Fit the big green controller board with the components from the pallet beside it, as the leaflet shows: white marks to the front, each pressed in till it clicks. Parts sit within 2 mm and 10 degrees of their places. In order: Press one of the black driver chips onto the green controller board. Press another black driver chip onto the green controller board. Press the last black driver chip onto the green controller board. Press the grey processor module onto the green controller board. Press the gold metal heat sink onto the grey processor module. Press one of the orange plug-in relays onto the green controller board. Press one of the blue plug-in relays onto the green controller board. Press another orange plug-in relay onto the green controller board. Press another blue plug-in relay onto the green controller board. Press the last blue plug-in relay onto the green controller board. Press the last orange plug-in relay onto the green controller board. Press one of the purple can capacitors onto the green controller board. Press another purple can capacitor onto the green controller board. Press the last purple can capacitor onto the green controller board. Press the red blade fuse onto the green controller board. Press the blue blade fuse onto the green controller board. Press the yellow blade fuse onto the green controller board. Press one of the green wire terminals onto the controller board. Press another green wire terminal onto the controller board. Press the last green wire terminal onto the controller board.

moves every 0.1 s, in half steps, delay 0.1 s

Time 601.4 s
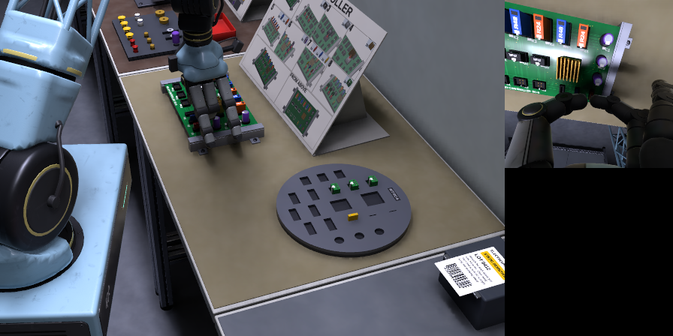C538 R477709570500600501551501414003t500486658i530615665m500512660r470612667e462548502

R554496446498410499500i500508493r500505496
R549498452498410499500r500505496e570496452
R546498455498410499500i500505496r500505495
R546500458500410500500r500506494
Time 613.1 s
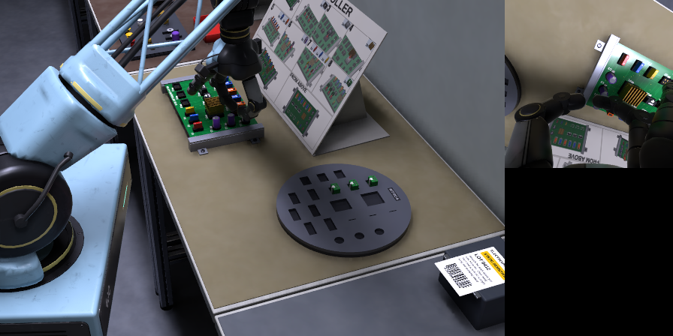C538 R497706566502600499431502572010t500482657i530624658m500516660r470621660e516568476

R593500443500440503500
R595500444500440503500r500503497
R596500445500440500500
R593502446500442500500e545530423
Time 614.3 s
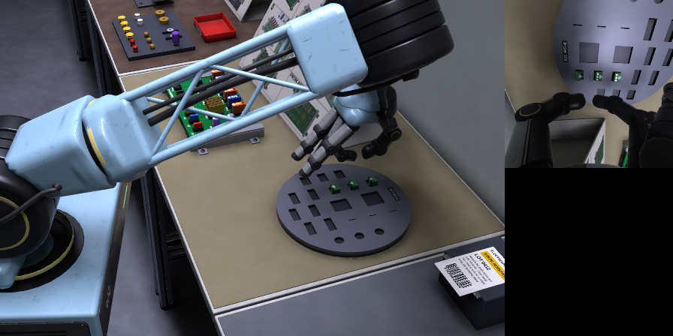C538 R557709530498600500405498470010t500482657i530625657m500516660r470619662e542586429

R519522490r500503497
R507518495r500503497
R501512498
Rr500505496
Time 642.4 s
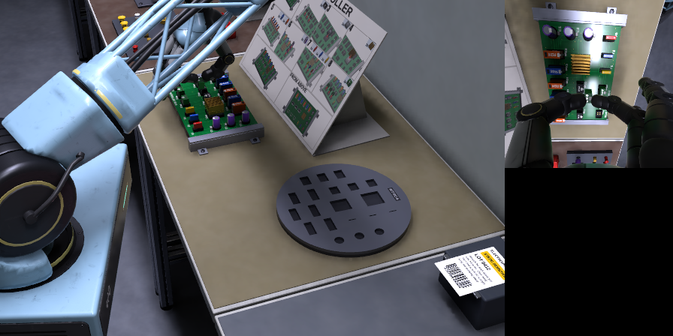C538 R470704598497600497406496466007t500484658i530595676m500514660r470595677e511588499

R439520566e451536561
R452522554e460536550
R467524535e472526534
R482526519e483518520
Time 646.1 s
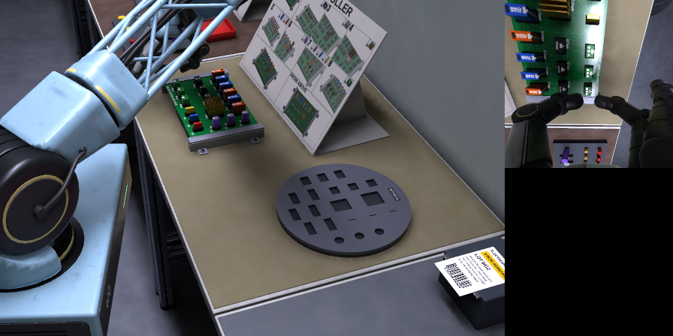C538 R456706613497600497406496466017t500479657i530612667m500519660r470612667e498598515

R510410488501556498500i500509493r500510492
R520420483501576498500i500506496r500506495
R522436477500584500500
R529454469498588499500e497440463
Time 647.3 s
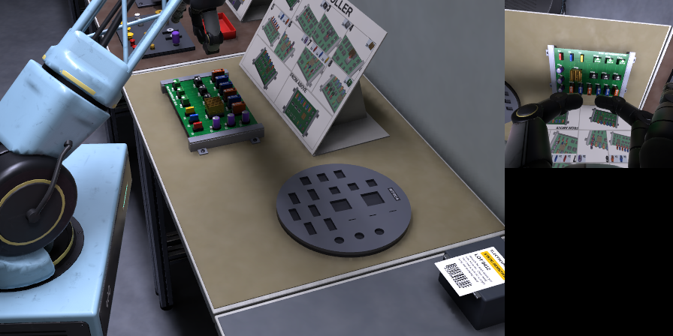C538 R477681594500600501465499594018t500478657i530625657m500520660r470624657e497561492

hold
hold
hold
hold
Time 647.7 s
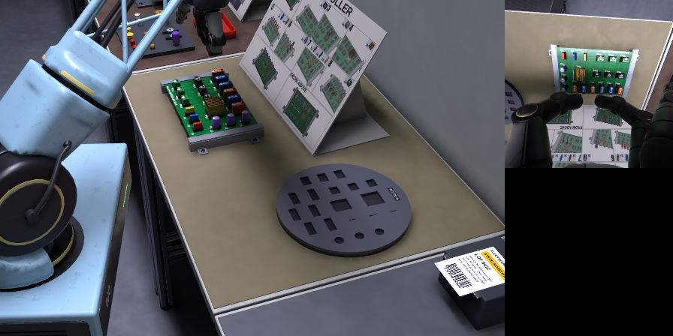C538 R478680593500600500466500594018t500478657i530625657m500520660r470624657e497560490

R501500498
hold
hold
R498500499
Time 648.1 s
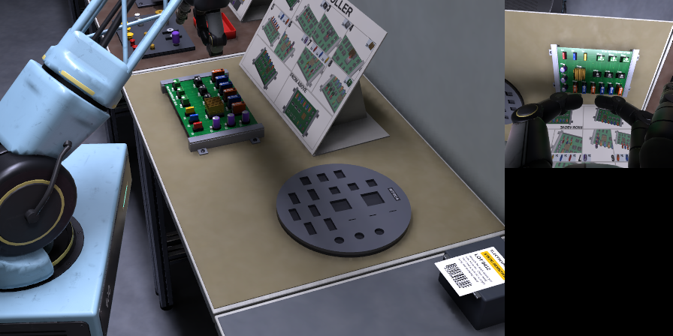C538 R479680593500600500466500594018t500478657i530625657m500520660r470624657e498560490

hold
hold
hold
hold
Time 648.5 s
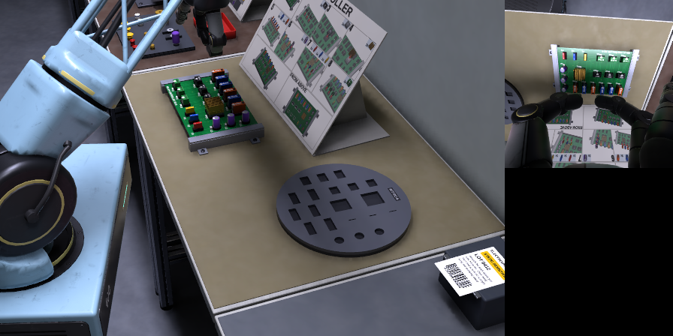C538 R479681593500600500466500594018t500478657i530625657m500520660r470624657e498560490

done
